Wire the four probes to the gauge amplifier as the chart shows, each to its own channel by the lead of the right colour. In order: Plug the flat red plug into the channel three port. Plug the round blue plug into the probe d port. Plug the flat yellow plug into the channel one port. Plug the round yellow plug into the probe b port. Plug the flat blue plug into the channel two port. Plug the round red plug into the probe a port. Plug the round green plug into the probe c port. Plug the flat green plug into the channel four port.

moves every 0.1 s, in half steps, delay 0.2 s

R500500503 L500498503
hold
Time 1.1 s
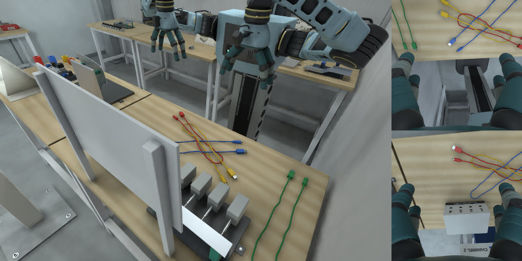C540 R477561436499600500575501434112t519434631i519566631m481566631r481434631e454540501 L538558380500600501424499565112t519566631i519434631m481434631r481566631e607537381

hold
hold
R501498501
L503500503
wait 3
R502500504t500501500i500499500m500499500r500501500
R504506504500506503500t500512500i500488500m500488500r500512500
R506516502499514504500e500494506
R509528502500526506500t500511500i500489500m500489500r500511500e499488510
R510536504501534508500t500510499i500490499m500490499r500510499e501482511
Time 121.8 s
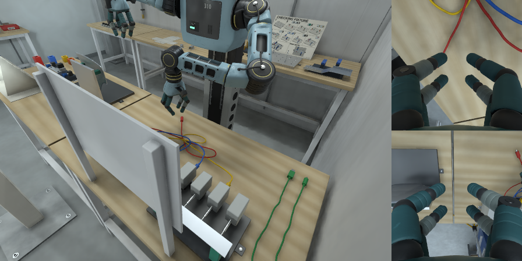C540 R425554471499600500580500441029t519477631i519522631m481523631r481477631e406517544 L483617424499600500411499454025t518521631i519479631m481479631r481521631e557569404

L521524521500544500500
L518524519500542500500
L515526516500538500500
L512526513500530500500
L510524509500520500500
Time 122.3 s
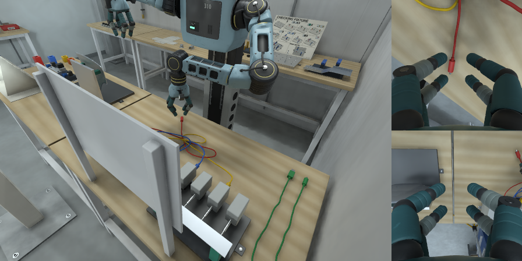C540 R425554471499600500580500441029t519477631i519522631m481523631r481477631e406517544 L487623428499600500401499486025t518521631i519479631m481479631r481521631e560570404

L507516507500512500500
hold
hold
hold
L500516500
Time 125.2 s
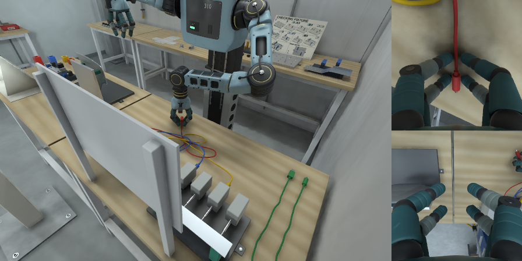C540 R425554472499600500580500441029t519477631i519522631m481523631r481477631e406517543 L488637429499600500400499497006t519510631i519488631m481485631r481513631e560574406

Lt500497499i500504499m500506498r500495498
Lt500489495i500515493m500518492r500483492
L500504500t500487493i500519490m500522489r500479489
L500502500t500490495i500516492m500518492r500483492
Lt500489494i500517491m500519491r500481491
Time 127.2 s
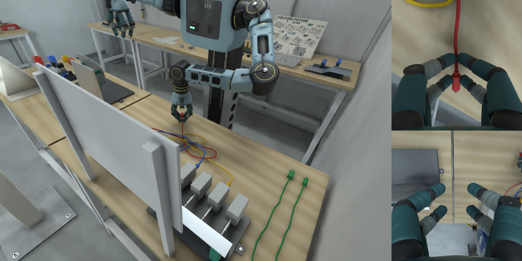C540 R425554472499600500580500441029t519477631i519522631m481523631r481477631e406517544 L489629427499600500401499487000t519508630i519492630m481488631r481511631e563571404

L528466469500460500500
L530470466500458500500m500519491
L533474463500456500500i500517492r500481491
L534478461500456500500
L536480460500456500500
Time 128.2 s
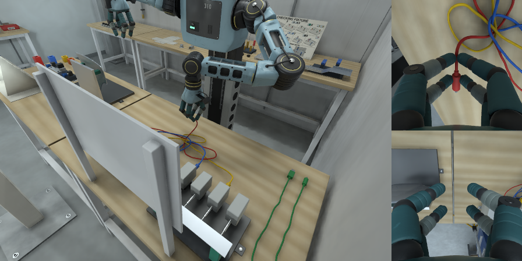C540 R425554471499600500580500441029t519477631i519522631m481523631r481477631e406517544 L502618411498600500427499432000t519508630i519491630m481488631r481511631e580563403

L540492452500460500500
L541496451500460500500
L539498449500460500500i500516492
L537500450499460499500
L537498450499460499500m500518492r500482492
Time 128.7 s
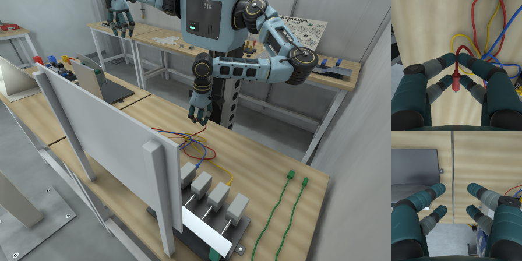C540 R425554471499600500580500441029t519477631i519522631m481523631r481477631e406517544 L511616400499600500452499413000t519508630i519492630m481488631r481511631e588558404

L538498451499460499500
L539496449499460499500
L539498449500460500500
L539500449500464500500
L539500449500466500500i500515493
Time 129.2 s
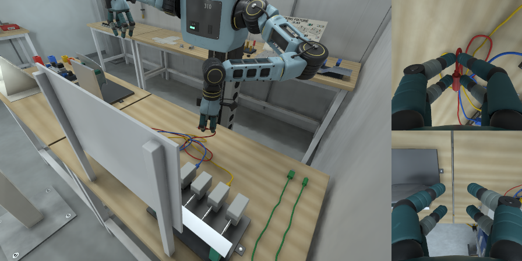C540 R425554471499600500580500441029t519477631i519522631m481523631r481477631e406517544 L519616389500600499480499402000t519508630i519492630m481488631r481512631e594554405

L538502451499468499500m500517492
L537504450497470500500r500483492
L535504451497472500500t500490495
L535504454499472499500
L533502457500474500500
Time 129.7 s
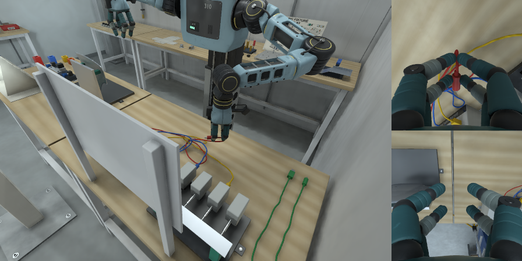C540 R425554471499600500580501441029t519477631i519522631m481523631r481477631e406517544 L527616378500600499505499400000t519508630i519492630m481488631r481512631e597551406

L529502461500476500500
L523502467499482499500
L520500475499486499500
L513500485
L507498493
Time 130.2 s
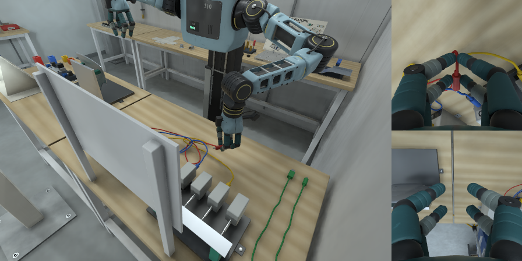C540 R425554471499600500580501441029t519477631i519522631m481523631r481477631e406517544 L533617368500600499522499403000t519508630i519492630m481488631r481512631e598550406

hold
L501498501
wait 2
L504500496500496500500
L506500490500492500500
L512500481500486500500
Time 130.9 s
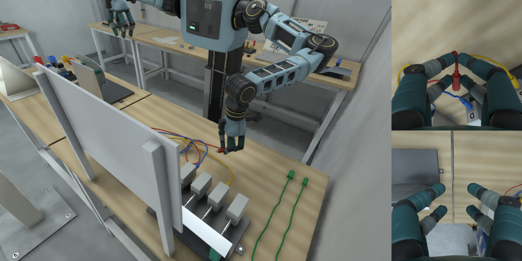C540 R425554471499600500580501441029t519477631i519522631m481523631r481477631e406517543 L534617367500600499525499403000t519508630i519492630m481488631r481512631e598550407

L517500475499482501500
L521502470499480501500
L522502469500478500500
L522502469500478500500
L519502469499478499500
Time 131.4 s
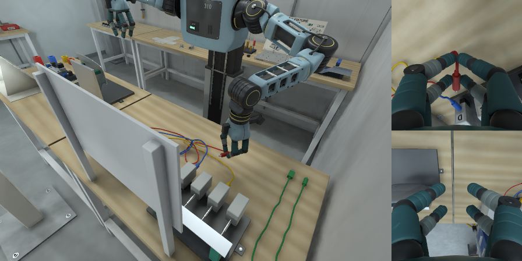C540 R425554471499600500580501441029t519477631i519522631m481523631r481477631e406517544 L537618362500600499536499407000t519508630i519492630m481488631r481512631e598550406

L519502469499480499500
L520504472499480499500
L521504470497480500500
L520506472497480500500
L519506469499482501500
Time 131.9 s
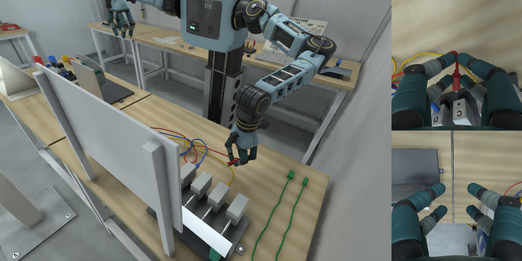C540 R425554471499600500580501441029t519477631i519522631m481523631r481477631e406517544 L541619354500600499552499415000t519508630i519492630m481488631r481512631e596551406

L517506469500482500500
L515504471500482500500
L516502476499484499500
L513502482499488499500
L511500488499492499500
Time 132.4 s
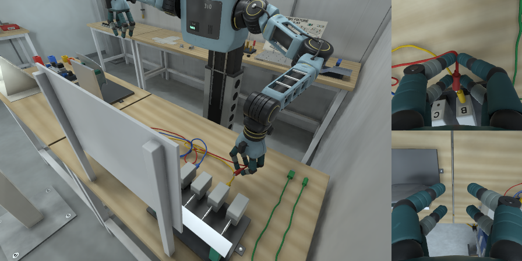C540 R425554471499600500580501441029t519477631i519522631m481523631r481477631e406517544 L545621348500600499562500422000t519508630i519492630m481488631r481512631e594553405

L507500493
hold
hold
hold
hold
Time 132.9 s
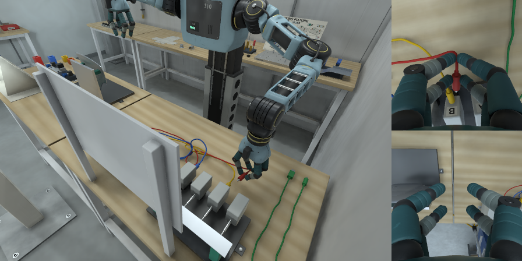C540 R425554471499600500580501441029t519477631i519522631m481523631r481477631e406517544 L546621345501600499566499425000t519508630i519492630m481488631r481512631e593553404

hold
L500498503
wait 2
L501498499500496500500
L502500494500494500500
L506502490500490500500
L508504485499488501500
L510506482499486501500
L512506481500486500500
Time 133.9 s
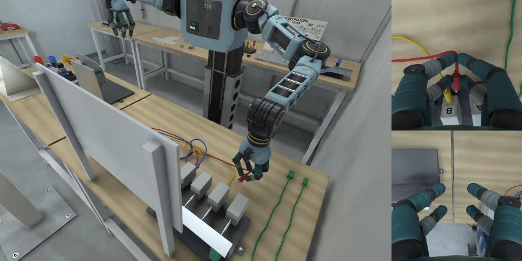C540 R425554471499600500580501441029t519477631i519522631m481523631r481477631e406517544 L547621344501600499569499428000t519508630i519492630m481488631r481512631e592554404

L510506480500486500500
L509508481499486499500
L506506481497486500500
L505506483497488500500
L500504484496492502500
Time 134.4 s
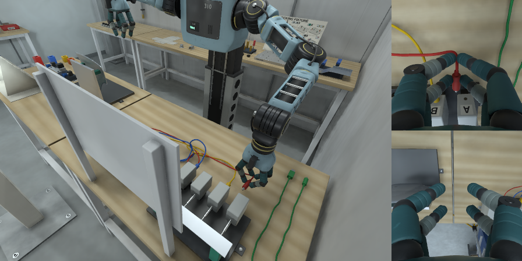C540 R425554471499600500580501441029t519477631i519522631m481523631r481477631e406517544 L549623339500600499576499435000t519508630i519492630m481488631r481512631e588555403

L499504486496494502500
L499504489496496502500
L499504492497496500500
L500502494
hold
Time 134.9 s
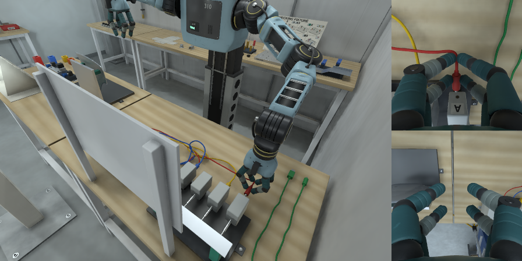C540 R425554471499600500580501441029t519477631i519522631m481523631r481477631e406517544 L548625335499600497580499440000t519508630i519492630m481488631r481512631e586556402

hold
hold
L497500500499500501500
L494500498
L494500495
L494500495499500501500
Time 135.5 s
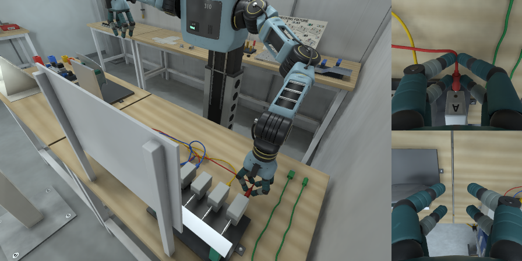C540 R426554471499600500580501441029t519477631i519522631m481523631r481477631e406517544 L548625334499600497580499441000t519508630i519492630m481488631r481512631e585557402

L494498495
L494498495
L496496496
L496496496
L496496496
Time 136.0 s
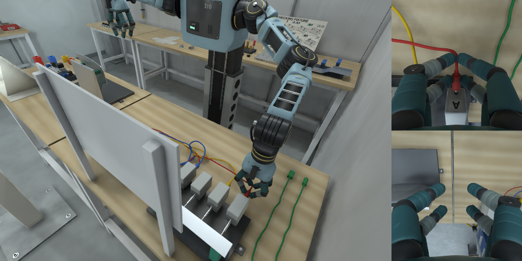C540 R425554471499600500580501441029t519477631i519522631m481523631r481477631e406517544 L546625333498600496580499441000t519508630i519492630m481488631r481512631e583557401

hold
L497498497
L497498497t500490495i500515492m500517492r500482491
L497498497
L497498497
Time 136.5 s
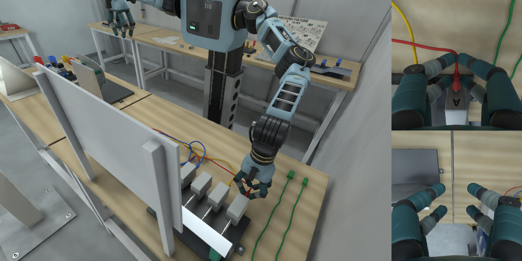C540 R426554471499600500580501441029t519477631i519522631m481523631r481477631e406517544 L546625332498600496581499441000t519508630i519492630m481488631r481511631e581557401

Li500516492m500518492
Lt500489495r500481491
Li500517492
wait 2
L496498499i500516492
L496500496r500482491
L494500495
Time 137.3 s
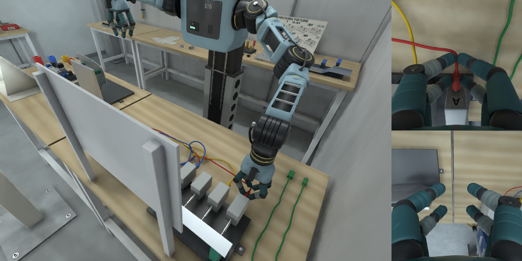C540 R426554471499600500580501441029t519477631i519522631m481523631r481477631e406517543 L546625331499600496581499441000t519507630i519492630m481488631r481511631e580557401

L493500493t500490495
L491498492
L491498492
L491498489
L491500489
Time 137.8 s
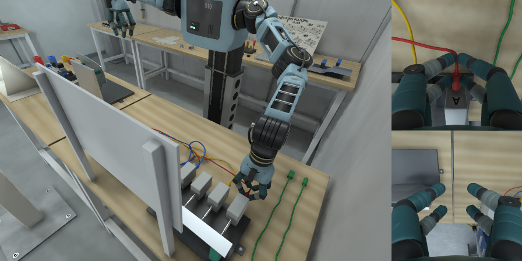C540 R426554472499600500580501441029t519477631i519522631m481523631r481477631e406517543 L545625331499600496581499441000t519508630i519492630m481488631r481511631e578558400

hold
L493498493
hold
L491498492
hold
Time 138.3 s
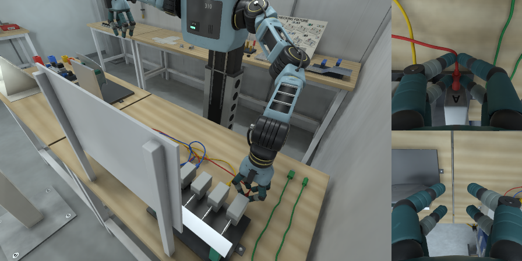C540 R426554472499600500580501441029t519477631i519522631m481523631r481477631e406517543 L545625330499600497581499441000t519508630i519492630m481488631r481511631e576558400

hold
hold
L494498498
L497498500
L497498503
L499498504
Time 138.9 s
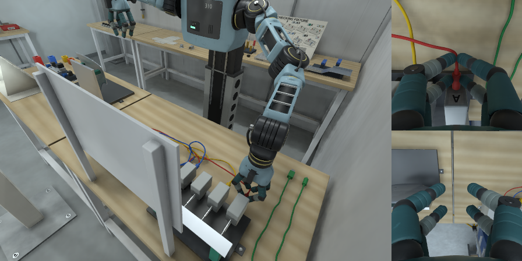C540 R426554472499600500580501441029t519477631i519522631m481523631r481477631e406517543 L544625330499600496581499441000t519508630i519492630m481488631r481511631e576558400

L500498506
L502498507
L502498507
L502498507
L502498507
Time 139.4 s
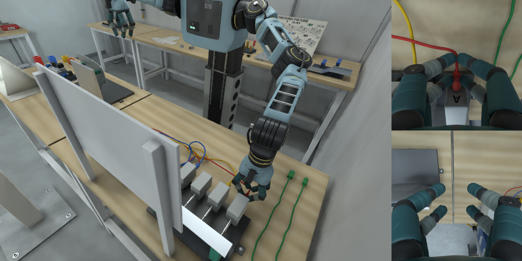C540 R425554471499600500580501440029t519477631i519522631m481523631r481477631e406517544 L545625330498600496581499441000t519508630i519492630m481488630r481511631e579557400

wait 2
Lm500517492
L502498504t500495497i500510495m500512495r500488494
Lt500505500i500498500m500501499r500499499
L502496504t500511501i500490501m500493500r500507500
L502490504t500512501i500488501m500492500r500508500
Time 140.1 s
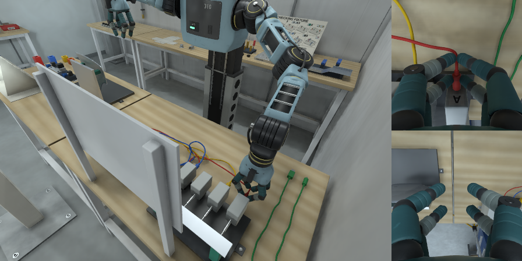C540 R425554471499600500580501441029t519477631i519522631m481523631r481477631e406517544 L544625330498600496581499441000t519508630i519492630m481488631r481512631e579557400

L500484506i500489501m500492500r500508500
L503470508t500503500i500495500m500496500r500504500
L506462511r500501500
L505468510
hold
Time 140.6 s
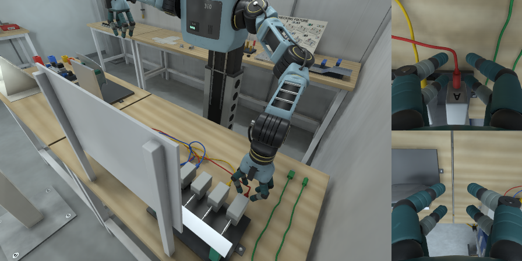C540 R425554471499600500580501441029t519477631i519522631m481523631r481477631e406517544 L545621331498600496580499441024t519520631i519480631m481480631r481520631e581556401

hold
hold
hold
L505494507500508500500
L506488511501518499500
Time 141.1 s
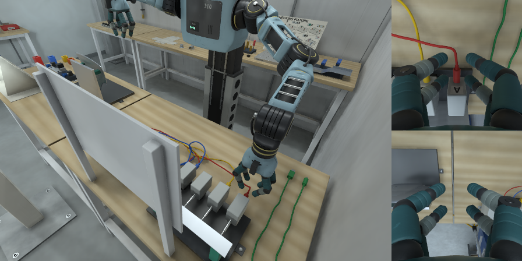C540 R425554471499600500580501441029t519477631i519522631m481523631r481477631e406517544 L545619332498600496581499441023t519520631i519480631m481480631r481520631e582555401

L512482516501530499500
L514480520503538497500
L516478522503544497500
L517478520503546497500
L517480520503546497500
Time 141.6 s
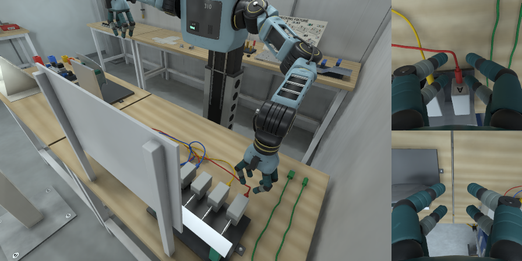C540 R426554471499600500580501441029t519477631i519522631m481523631r481477631e406517544 L547617334499600497568499427023t519520631i519480631m481480631r481520631e586553402

L517484520501546499500
L517488520501546499500
L517490520503546500500
L515494519501546501500
L514496518500548500500
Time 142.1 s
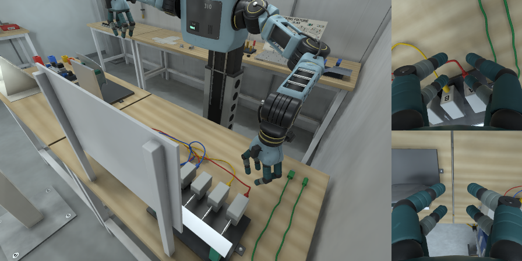C540 R426554471499600500580501441029t519477631i519522631m481523631r481477631e406517544 L551613338500600498539498408023t519520631i519480631m481480631r481520631e592551403

L515496516500548500500
L515496516500546500500
L517496517500546500500
L514496518500546500500
L514498518500546500500
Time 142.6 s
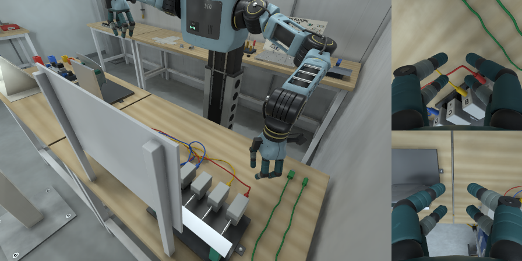C540 R426554471499600500580501441029t519477631i519522631m481523631r481477631e406517543 L554613341499600499504499400023t519520631i519480631m481480631r481520631e597548405

L515496516500546500500
L517496517500546500500
L517496517500546500500
L517498517500546500500
L515498516500546500500
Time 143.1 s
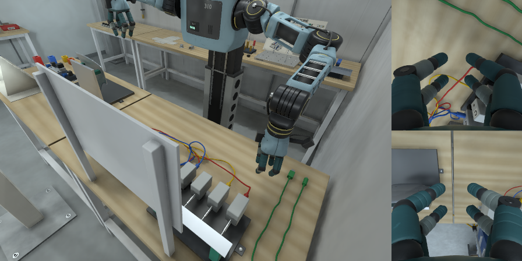C540 R426554471499600500580501441029t519477631i519522631m481523631r481477631e406517543 L558612344499600499466499406023t519520631i519480631m481480631r481520631e601545407

L515500516501546499500
L516500515501546499500
L518500513500546500500
L519500512500546500500
L523502510500546500500
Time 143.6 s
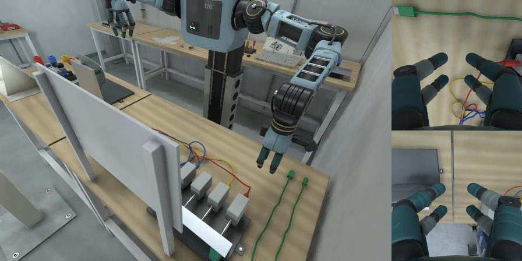C540 R426554471499600500580501441029t519477631i519522631m481523631r481477631e406517543 L561613347499600499439499421023t519520631i519480631m481480631r481520631e604542409

L525502508500548500500
L526502507500548500500
L523504507500546500500
L523504507500546500500
L522502506500546500500
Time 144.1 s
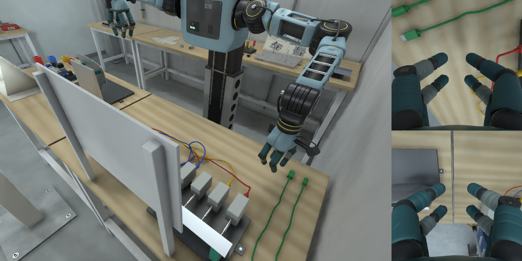C540 R426554471499600500580501441029t519477631i519522631m481523631r481477631e406517543 L566614348499600500413499451023t519520631i519480631m481480631r481520631e607539411

L524502506500546500500
L524502506500546500500
L524504506500546500500
L523502507500546500500
L524502506500546500500
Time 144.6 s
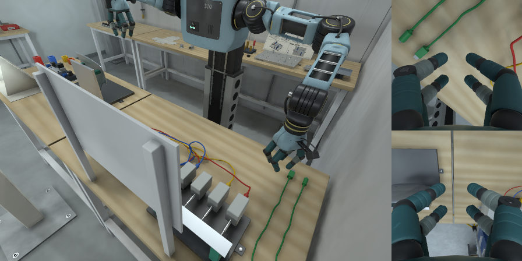C540 R426554471499600500580501441029t519477631i519522631m481523631r481477631e406517543 L571615349499600500401499484023t519520631i519480631m481480631r481520631e609537413

L524504506500546500500
L530506502500546500500
L534508501500546500500
L541512499500546500500
L548518497500546500500
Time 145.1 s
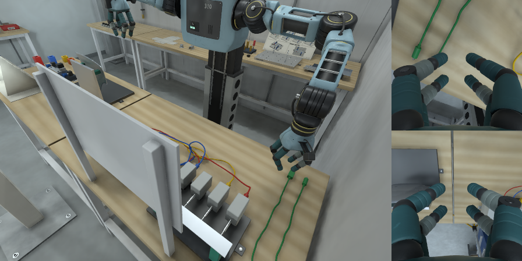C540 R426554471499600500580501441029t519477631i519522631m481523631r481477631e406517543 L576616349499600501401499515023t519520631i519480631m481480631r481520631e610535414

L553522494500548500500
L556524491500546500500
L553526488499540499500
L549526487499532499500
L540526488499522499500
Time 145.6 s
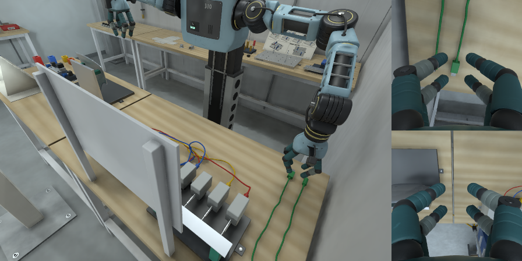C540 R426554471499600500580501441029t519477631i519522631m481523631r481477631e406517543 L588621347499600502414498551023t519520631i519480631m481480631r481520631e610535414

L533524489
L522516493499506499500
hold
hold
hold
